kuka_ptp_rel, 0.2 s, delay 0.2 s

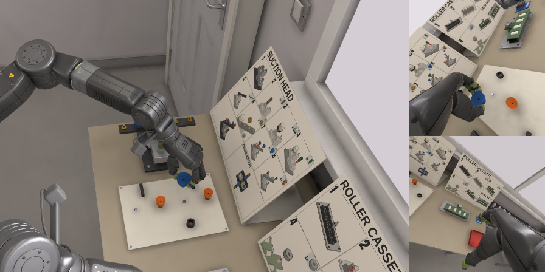R joints 122 29 -55 89 -107 115 -129, 525 -151 292, 0 0 -100, 100 0 0, 96, tips 15 -12 123, 21 106 124, 4 106 125, -13 107 122, -28 104 102. L joints 129 45 -116 80 104 -50 8, 656 246 72, 1 0 -100, -91 41 -1, 26, tips 15 -26 124, 24 -67 126, 6 -67 125, -10 -40 63, -21 -39 57. Torso joints 152. Base. Camera 567 -392 954, 13 66 -74, 99 -7 11

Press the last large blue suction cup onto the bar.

L: PTP_REL {A1 1.38, A2 2.68, A3 1.34, A4 -1.78, A5 0.41, A6 -3.27, A7 -2.47}
L: GRIP(11.1)
L: SET_ring({ring_x 0.1, ring_y 0.0, ring_z -1.1})
L: SET_little({little_x -0.6, little_y 0.0, little_z -1.5})
